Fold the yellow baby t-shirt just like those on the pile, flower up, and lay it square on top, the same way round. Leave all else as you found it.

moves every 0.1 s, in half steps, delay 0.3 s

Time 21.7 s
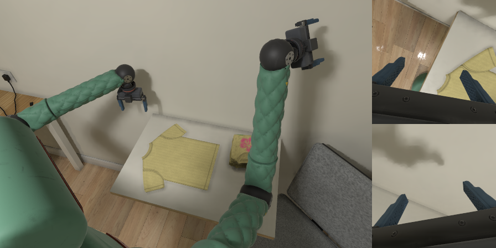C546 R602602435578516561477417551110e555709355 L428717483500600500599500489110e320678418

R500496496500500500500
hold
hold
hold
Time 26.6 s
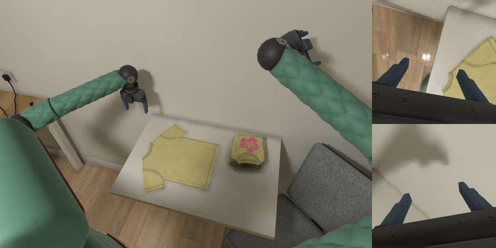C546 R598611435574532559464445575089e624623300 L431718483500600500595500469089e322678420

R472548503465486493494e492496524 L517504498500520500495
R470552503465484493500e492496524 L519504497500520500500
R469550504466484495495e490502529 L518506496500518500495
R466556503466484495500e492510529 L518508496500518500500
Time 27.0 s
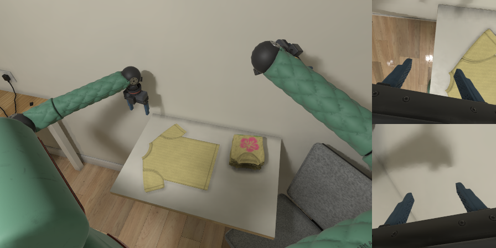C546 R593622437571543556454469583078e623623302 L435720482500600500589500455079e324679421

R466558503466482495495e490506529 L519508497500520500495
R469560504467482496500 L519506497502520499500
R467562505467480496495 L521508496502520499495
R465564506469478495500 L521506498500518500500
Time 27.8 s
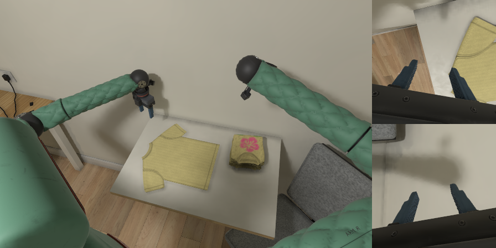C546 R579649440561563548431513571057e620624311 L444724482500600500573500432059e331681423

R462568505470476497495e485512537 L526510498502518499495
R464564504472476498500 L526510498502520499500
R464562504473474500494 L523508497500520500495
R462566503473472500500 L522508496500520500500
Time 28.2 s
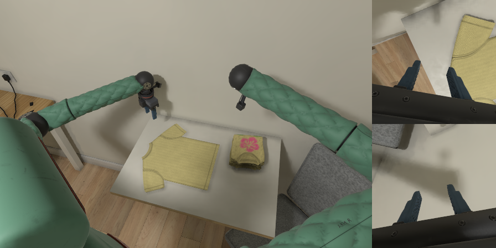C546 R571664441555572543420530553047e617626316 L449727482500600501562500422048e336682425

R461568502472472498495 L523510497500518500495
R459568503473472500500e481520538 L524510499500518500500
R460566504476472501500e479518539 L524508499500520500500
R461566502476472501500e480520537 L525508497502520499500
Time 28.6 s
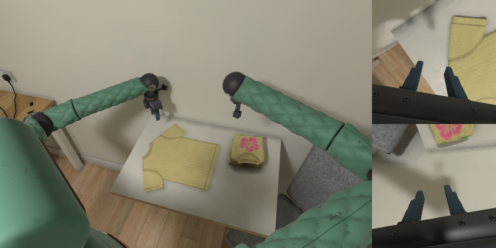C546 R563679442548580537413539529036e615630322 L454730482500600500550500414038e340683426

R461566502476470501500e478526537 L524510495502518499500
R462562505476470501500e478528537 L523508497500518500500
R463560507477470503500e477528538 L521506498500520500500
R465562506479468504500e478526536 L523506497500520500500
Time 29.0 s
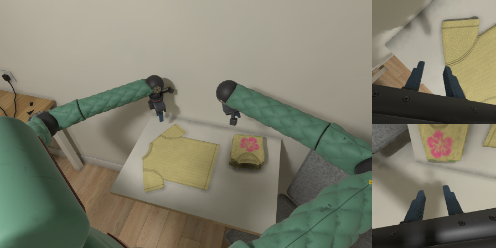C546 R555694443540586531409542501036e612633328 L460733481500600501537500407038e345683427

R466562503479468504500e478526533 L523508497500520500500
R466558503479468504500e477528534 L523506497500520500500
R467554505480468505500e477524534 L521506496502518499500
R466552503480466505500e478528531 L520508495502518499500
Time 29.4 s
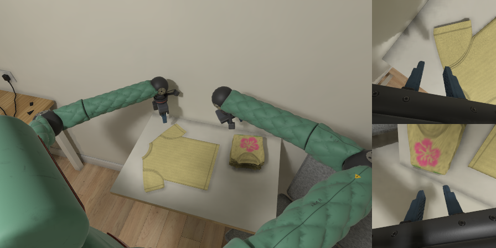C546 R547708445532591525412538474036e608637333 L465735481500600500523500403038e349683429

R468550503483466506500e478530529 L519508497500520500500
R470550503483466506500 L518502500500520500500
R472550503483466506500 L517504498500520500500
R473544500484466508500 L517506498500518500500
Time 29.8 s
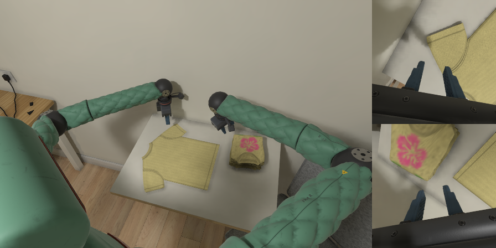C546 R540720446524596518420530447036e605641338 L469737481501600500509500400038e353684429

R476538501487468509500 L514504497500518500500
R476536501487466509500 L514502497502520499500
R479532499487466509500 L513502498502520499500
R480528501487464511500 L510502497500520500500
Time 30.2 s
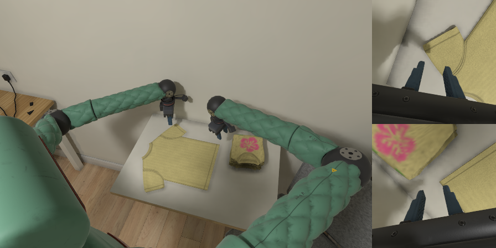C546 R534731447515598511435518426036e601646342 L473739481500600500494500400038e356684430

R481526503489464510500e479520521 L510502497500518500500
R484522499489466510500 L508502498500518500500
R487516497492468511500 L507500496500518500500
R492508497495480507500 L504498496500512500500
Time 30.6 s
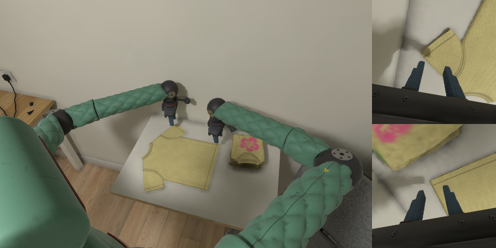C546 R530738447506600504457506410036e599650345 L475740481501600500480500402038e358683431

hold
hold
hold
hold
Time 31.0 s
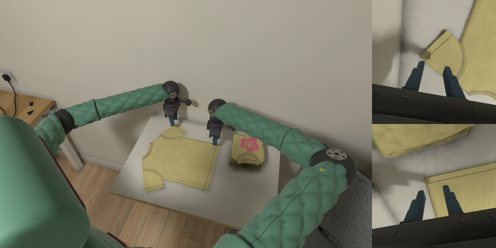C546 R528741447501600500470500404036e598652346 L476740481501600500471500404038e359683431

hold
R502498499 L499496498
R504498498 L500494496
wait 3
R501502497500500500496 L499502498
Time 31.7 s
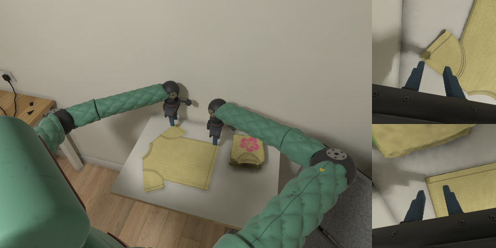C546 R529741447501600500470500405036e598652346 L476740481501600500471500404038e359683431

R502508495 L500508500
R502514495 L501514502
R502518495 L501518502
R502520495 L500520500e518508500
R502520495 L498522501e519506502
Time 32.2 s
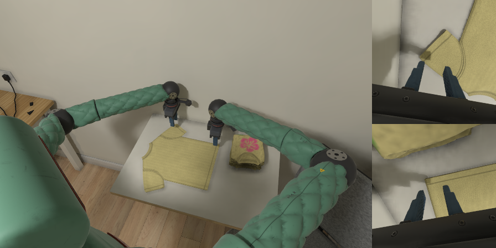C546 R529742447501600500470500405032e598653345 L476742481501600500471500404038e359684431

R502518495 L499520503
R501518497 L500520500
R501514497 L500514500
R501510497 L501510502
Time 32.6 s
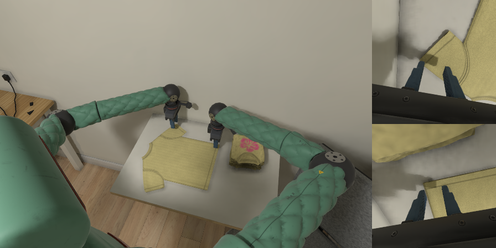C546 R529747446500600499470500405032e598656345 L476747482501600500471500404038e360685430

R501506497 L500506500
R501506497 L499504498
R499504498 L499504498
R498504496e488506512 L501504497
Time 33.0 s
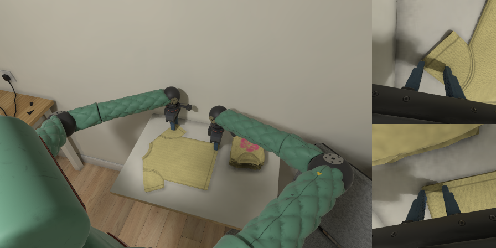C546 R530750446501600499470500405032e597657345 L476750482501600500471500404038e361686430

R498504496 L501504497
R501502497 L500504500
hold
L499502498
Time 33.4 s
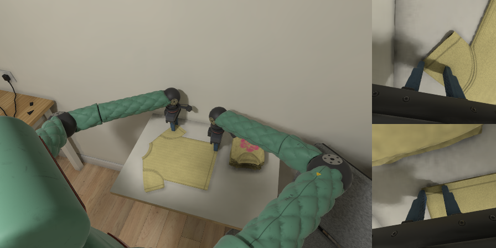C546 R530752446501600500470500405032e597657345 L476752482501600500471500404038e361687430

hold
hold
R499502498 L499504498
R499504498500500500496 L499506498501498502495
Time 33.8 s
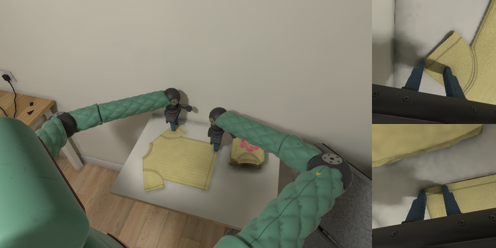C546 R530752446500600499470500405032e597658346 L476752482501600500471500404038e361687430

L498506496
R500504496500500500497 L497506495500500500490
R499504494 L497506495
R498504492500500500496 L496506493500500500497
R498504492
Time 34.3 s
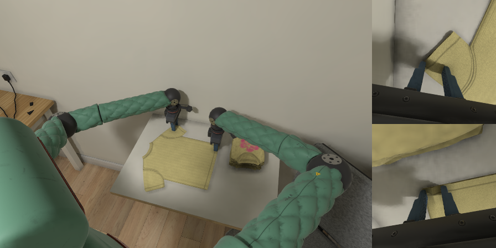C546 R530752446500600499470499405025e597658346 L476752482501600501472501404028e361687430

R498504492500500500497 L496506493500500500496
R498504492 L496506491
R498504492500500500496 L496506491501500502496
R498504492 L496506491
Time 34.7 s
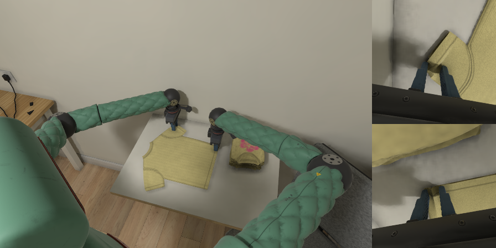C546 R530752445500600499470499405018e597658345 L476752482501600501472501404021e360687429

R499504494500500500497 L496506491498500501495
R498504492 L496506491
R498504492500500500497 L497506490500500500497
R498504492 L497506490
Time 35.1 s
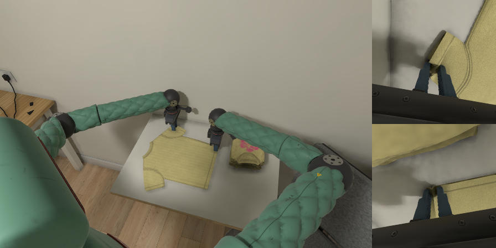C546 R529752444500600499470499404011e597658345 L475752480501600501472501404012e359687429

R498504492500500500497 L498506492501500502497
R498502492 L498506492
L498506492498500501503
R499502494
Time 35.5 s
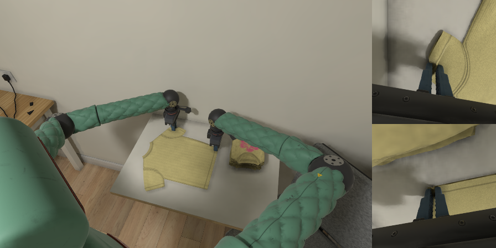C546 R529752443501600499471500404004e598658344 L475752479501600501472501404004e359688429

L497506495500500500495
hold
hold
L498504496
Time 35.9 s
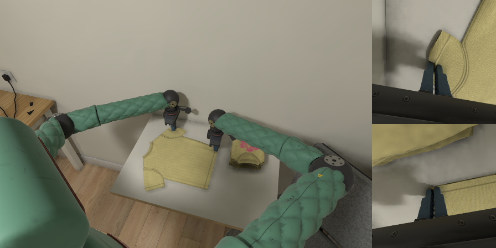C546 R529752443501600499471500404004e598658344 L475752479501600501472501404005e358688429

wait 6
R500496496502500499500 L499494494503502501500
R500492496504500500500 L498482492504502500500
R500490496506500499500 L498474492506500499500
R500488496508500498500 L497472490505498497500
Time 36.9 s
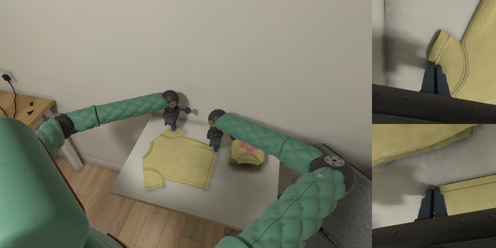C546 R529752443501600499471500404004e598658344 L475752479501600501472501404003e358688429

R498488496507500496500 L496474488505500497500
R498488496507500496500 L496474488508500498500
R500488496508500498500 L498476487508500498500
R500488496508500498500 L496476484508500498500
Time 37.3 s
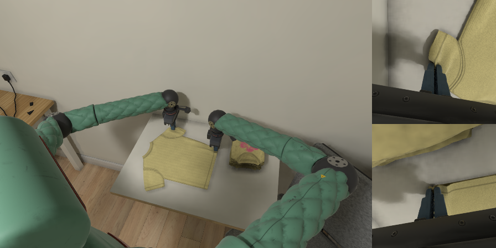C546 R529751442502600504471504404004e600657342 L474748477502600505472505404003e355686429

R500488496508500498500 L496476482508500498500
R497488495508500498500 L494476483508500498500
R496488493508500498500 L494478479507500496500
R498488492508500498500 L494478474507500496500
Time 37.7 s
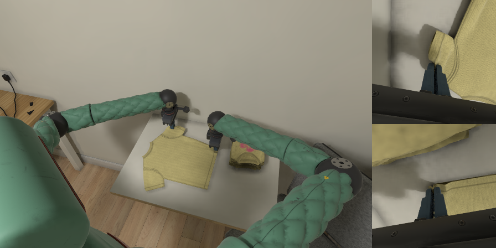C546 R529749442503599510471510405004e601656340 L474743475503599511472511405003e351685429

R498488492508500498500 L491480473508500498500
R498490492510500497500e497500504 L489480474508500498500
R498492492509502496500 L491482473510500497500
R496490491510500497500 L492482470510500497500
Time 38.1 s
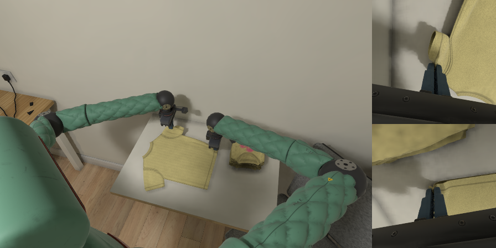C546 R528747441505599515471516406004e603655338 L472739470506598516472517405003e347684428

R497492490510500497500 L490484467510500497500e487496497
R497494490510500497500 L490486467508500498500
R497494490508500498500 L492488466508500498500
R499496489508500498500 L490492467510500497500
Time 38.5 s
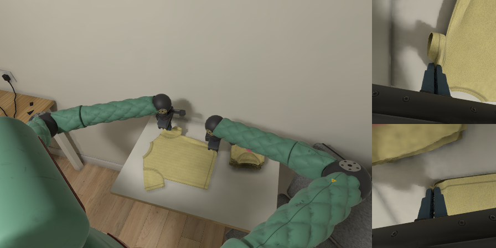C546 R528745440507597522471523407004e605654336 L470735464507597523473524407003e342683427

R499496489509500496500 L490494467510500497500
R497496490509500496500 L491496464509500496500
R496496491510500497500 L492500466509500496500
R497498490510500497500 L490504467510500497500
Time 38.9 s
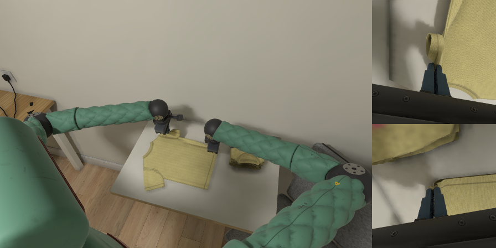C546 R527745438509596528472529409004e606654334 L468734457509595530473531409003e338683425

R498500492510500497500 L490506467508500498500
R498500492510500497500 L491508469508502498500
R498502492510500497500 L492510470510500497500
R498502492510500497500 L493512472510500497500
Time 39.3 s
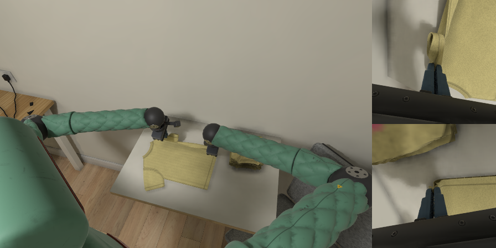C546 R527744436511593535473536411004e607655332 L467734450511593536474538411003e334685423

R498502492508500498500 L494514474510500497500
R498504492508500498500 L493516477510500497500
R499504494510500497500 L494516479508500498500
R499502494509500496500 L493514481508500498500
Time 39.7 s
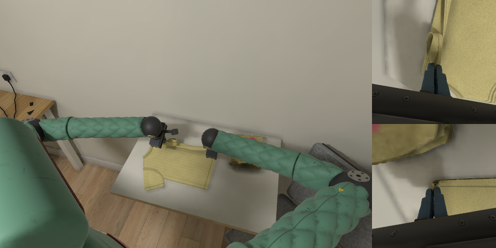C546 R526745435513590541473543414004e608657330 L465737445513590542475544414003e332687420

R497502495507500496500e497506504 L494514483508500498500
R497504495508500498500e497504504 L496516484507500496500
R499504494508500498500e499510498 L497518486507500496500
R500502496508500498500 L498518487508500498500
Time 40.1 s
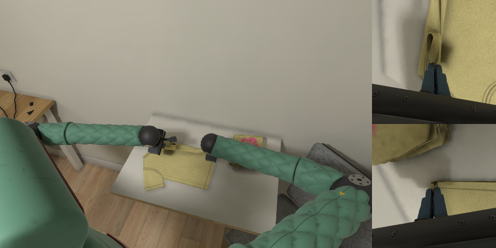C546 R526747434515587546474548416004e609659329 L463741441514587547475549417003e330690418

R500502496507500496500 L499516489508500498500
R500504496505500497500 L497516490508500498500
R498504496506500499500 L496514493506500499500
R499500498506500499500 L499512494505500497500
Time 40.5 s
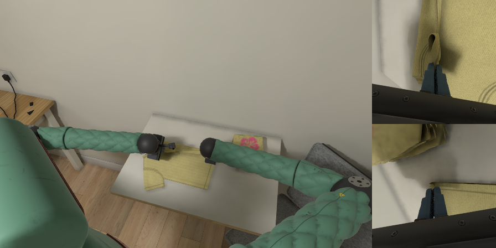C546 R526748433516585551475553419004e609660327 L463745438516584552476554419003e329693416

hold
R501498497 L499500498
hold
R499498498
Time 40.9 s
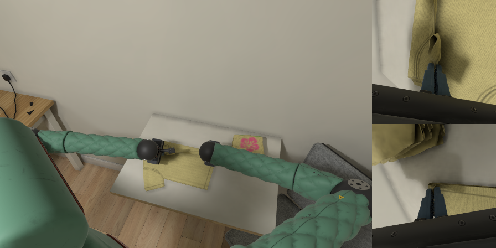C546 R526749433517582554476557421004e609662327 L463749437517582555477558422003e328695415

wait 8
R499498498 L500498500
L501498502
R500500500 L500498504
L501500506e508494507
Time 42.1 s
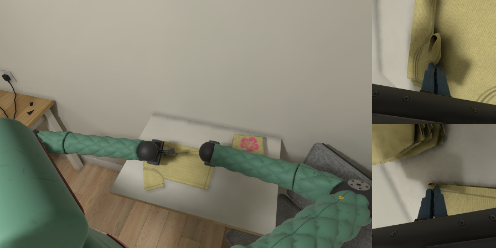C546 R526749433517582554476557421004e609662327 L463749437517581555477558422003e328695415

R500498500 L501500506e508494507
R498496501 L503498505
L502498504
R500498500500500500514 L502496504500500500514
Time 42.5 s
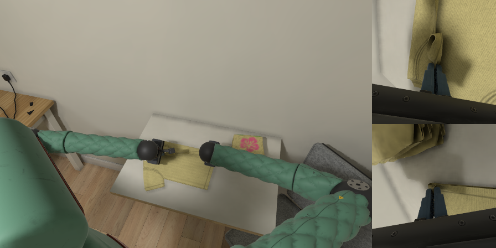C546 R526749433517582554476557421004e609662327 L463749439517581555477558422003e328694416

R501496502500500500506 L502494504500500500508
R501494502502500499512 L502494504500500500511
R501494502 L503494505
R501494502500500500506 L503494505500500500508
